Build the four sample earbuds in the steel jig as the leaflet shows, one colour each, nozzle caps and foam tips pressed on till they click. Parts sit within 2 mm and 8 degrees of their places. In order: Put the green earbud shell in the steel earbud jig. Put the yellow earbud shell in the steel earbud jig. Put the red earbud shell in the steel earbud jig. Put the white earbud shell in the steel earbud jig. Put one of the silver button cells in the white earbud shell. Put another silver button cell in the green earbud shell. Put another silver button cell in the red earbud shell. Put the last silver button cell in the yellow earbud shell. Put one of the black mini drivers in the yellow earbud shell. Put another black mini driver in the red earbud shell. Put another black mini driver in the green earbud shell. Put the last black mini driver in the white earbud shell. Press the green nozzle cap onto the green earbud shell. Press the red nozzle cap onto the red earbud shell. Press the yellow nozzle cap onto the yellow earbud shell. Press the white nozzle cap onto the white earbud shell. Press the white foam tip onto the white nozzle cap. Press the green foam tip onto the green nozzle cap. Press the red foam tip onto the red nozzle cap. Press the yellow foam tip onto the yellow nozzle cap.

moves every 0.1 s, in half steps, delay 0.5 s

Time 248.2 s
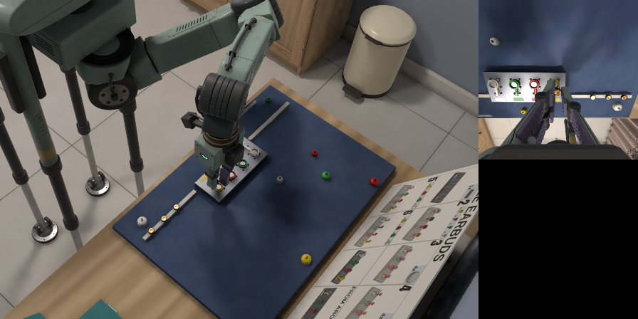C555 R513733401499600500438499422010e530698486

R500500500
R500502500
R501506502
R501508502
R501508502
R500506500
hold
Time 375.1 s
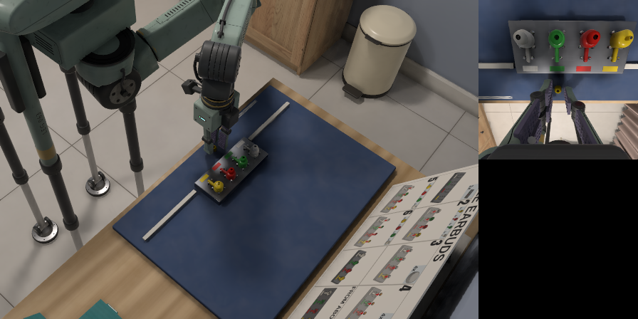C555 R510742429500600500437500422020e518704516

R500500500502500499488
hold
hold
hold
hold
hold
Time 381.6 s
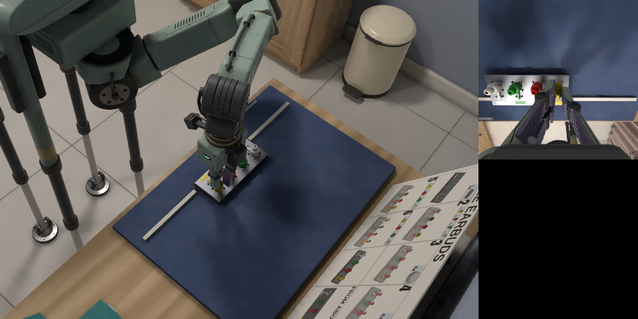C555 R514734401500600500437500422010e528695488

hold
R500508500
hold
R500500500
hold
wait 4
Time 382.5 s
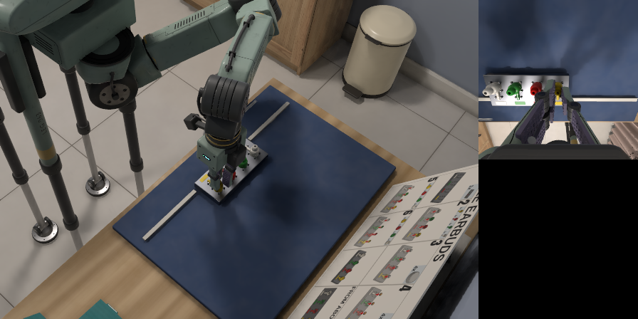C555 R514735401500600499437500422010e528696488

hold
R502498499
hold
R500496500
hold
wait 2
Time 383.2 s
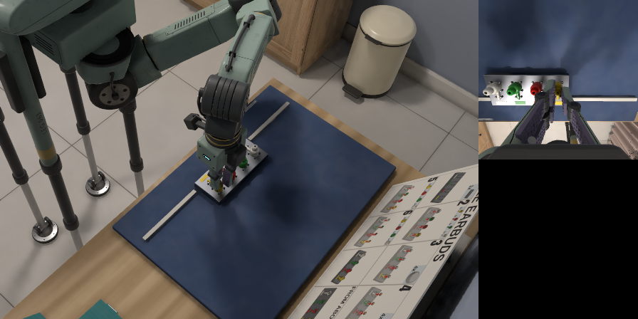C555 R514734401500600500437500422010e528696488

hold
R500502500
hold
R500502500
R500502500
hold
R500502500
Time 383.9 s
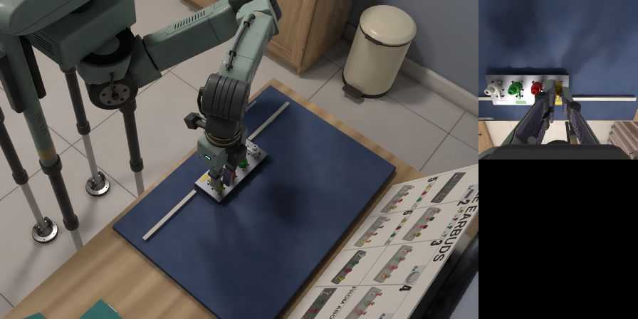C555 R514734401500600500437500422010e528695488

R500502500
hold
hold
R500500500500500500510
hold
hold
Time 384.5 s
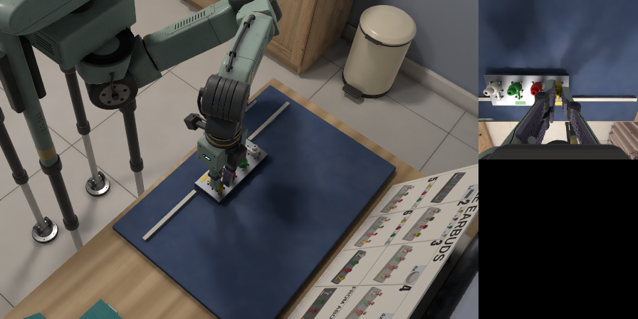C555 R514734401500600500437500422010e528696488

hold
hold
hold
hold
hold
R500490500
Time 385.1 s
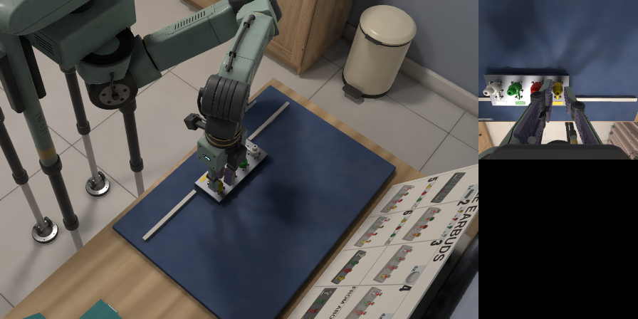C555 R514734401500600500437500422020e528696488

R500478500
R500468503
R501466504
R503468510
R504470518500500500540
R505472529500500500540
R508476539500500500540e487498535
R512484554500500500540e486504547
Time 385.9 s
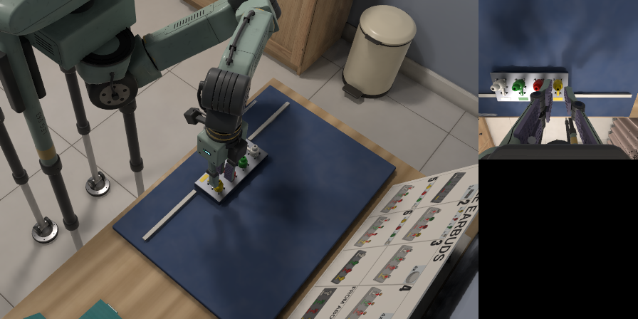C555 R514730402500600500437500422020e528694487

R513488566500500500540e486514557
R515492575501500502540e485522562
R515496582501500502540e476522570
R519498586503500500540e456506580
R520498591502500499540e447506585
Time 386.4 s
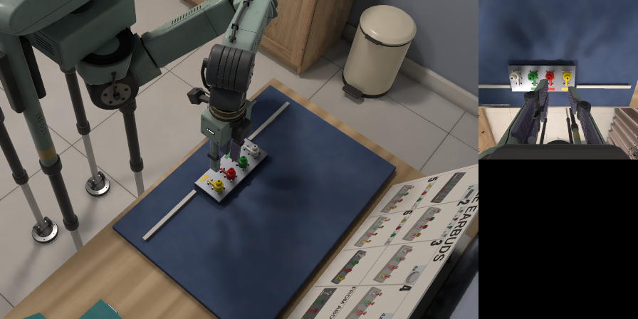C555 R515722409500600499437499422038e526693492

R517498591500500500540e438500583
R516500586501500502533e439504575
R514502580e433496567
R515502575e437500556
R512502567e441496548
